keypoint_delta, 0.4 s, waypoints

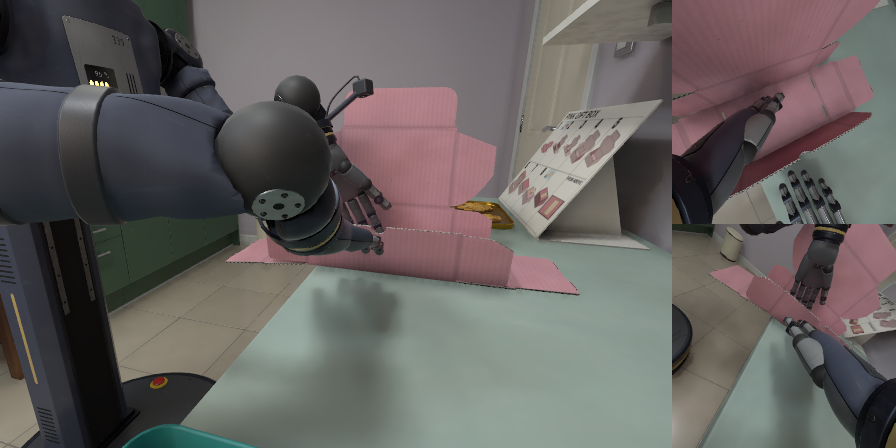R -15 195 351, 5 99 16, 28 -17 95, 29, tips 55 104 74, 27 143 97, 5 153 102, -18 145 98, -40 122 85. L 46 137 496, 30 62 -73, -35 -64 -68, 29, tips 55 -104 74, 27 -143 97, 4 -154 102, -18 -145 98, -40 -123 85. Base. Camera 1011, 0 27 96, 100 -1 0

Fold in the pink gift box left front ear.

R489500503514498501510500493t500500500i500501500m500500500r500500500l500500501 L501517500499489495496487484t502501500i501500500m500500500r490512510l500500500 B500500500
